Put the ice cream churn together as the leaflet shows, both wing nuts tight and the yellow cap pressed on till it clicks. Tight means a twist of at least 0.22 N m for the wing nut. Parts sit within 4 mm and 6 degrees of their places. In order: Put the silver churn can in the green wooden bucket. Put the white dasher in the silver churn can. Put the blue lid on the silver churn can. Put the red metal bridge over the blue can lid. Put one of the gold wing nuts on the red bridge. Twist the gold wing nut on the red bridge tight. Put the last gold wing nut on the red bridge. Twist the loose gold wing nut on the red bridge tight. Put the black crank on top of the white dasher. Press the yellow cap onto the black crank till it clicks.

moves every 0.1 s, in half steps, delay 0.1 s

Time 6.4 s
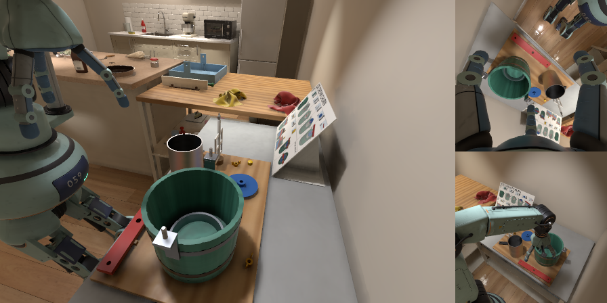C534 R435536333500600500506500600142t500418647i571541647m429541647e368450383

hold
B502502500
B508508500
B515517500
B521524499
B525529499
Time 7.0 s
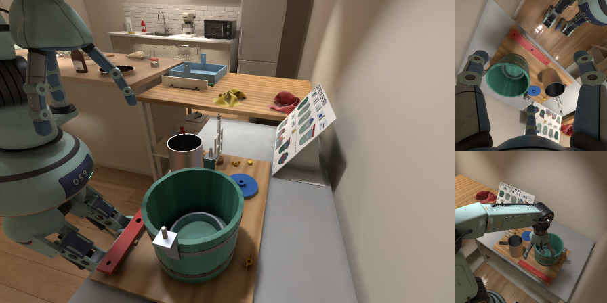C534 R441536339500600500506500600142t500418647i571541647m429541647e374450389

B528531499
B527531499
B525528499
B520522500
B513515500
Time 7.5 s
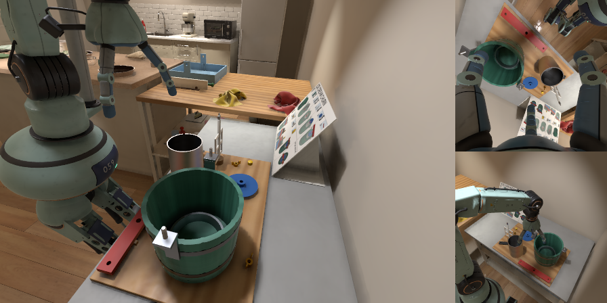C534 R456536354500600500506500600142t500418647i571541647m429541647e388450403

B506506500
hold
hold
hold
hold
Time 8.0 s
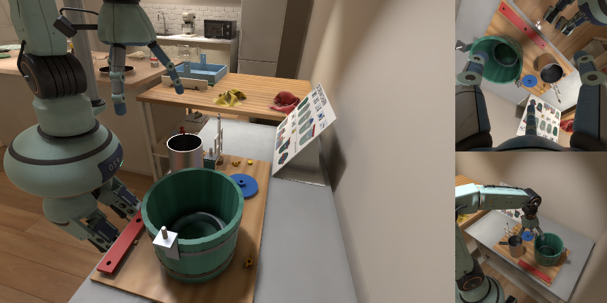C534 R457536355500600500506500600142t500418647i571541647m429541647e390450404

hold
hold
R508512520
R516526542t500501500i499500500m501500500
R523544555t500505501i494497502m506497502
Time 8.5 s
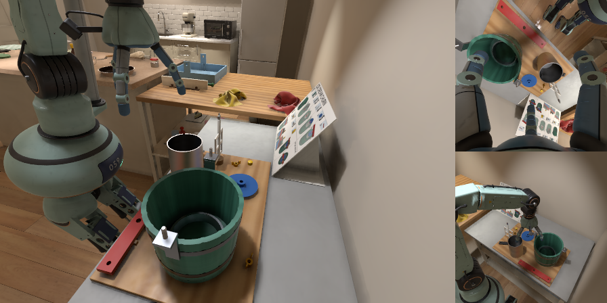C534 R459539359500600500506500600142t500418647i571541647m429541647e390449404

R525558560t500503500i497498500m503498500
R526570563t500506502i492495503m508495503
R524578562t500502499i499499499m501499499
R521578563t500505501i494496502m506496502
R521576563t500501499i501501498m499501498
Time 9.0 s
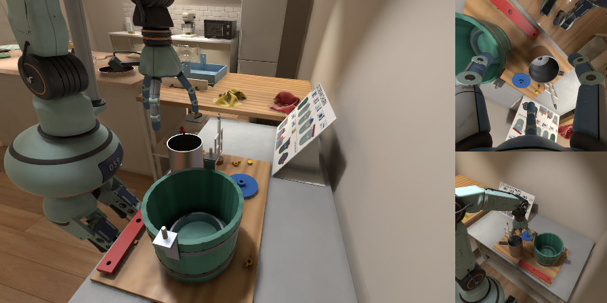C534 R465556374499600499506501600133t500425648i564537648m436537648e394450402

R521578558t500505501i494497501m506497501
R521578551t500499499i502501498m498501498
R516566538t500503500i497498500m503498500
R509546522t500498499i504502498m496502498
R504524509
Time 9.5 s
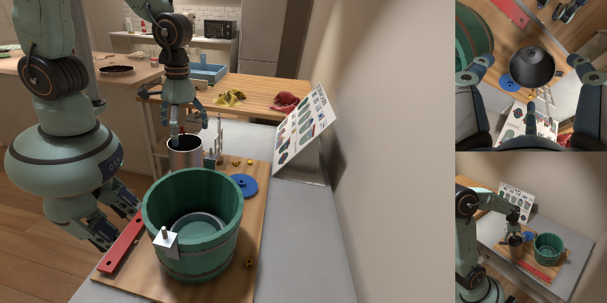C534 R470575388499600500506500600126t500428647i561535648m439535648e407453400

Ri503502499m497502499
hold
hold
hold
R504526500
R507550499500498500500
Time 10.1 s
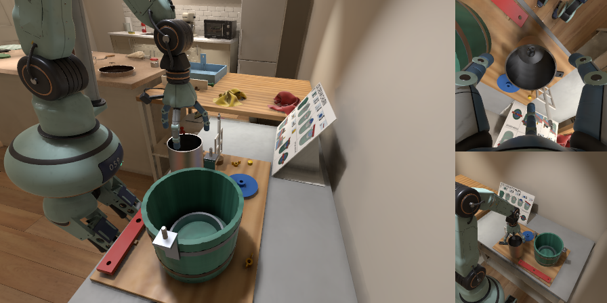C534 R470577388500600500506500600132t500426647i564537647m436537647e409454400

R507556499
R504544502
R501524503
hold
hold
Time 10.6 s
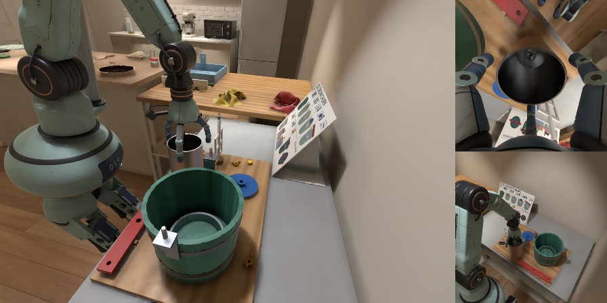C534 R471588388500600500505500600132t500426647i564537647m436537647e418457398

Rt500507500i495497500m505497500
Rt500513500i490494500m510494500
Ri490494500m510494500
Rt500501500i497498501m503498501
Rt500506501i488493502m512493502
Rt500517500i477487500m523487500
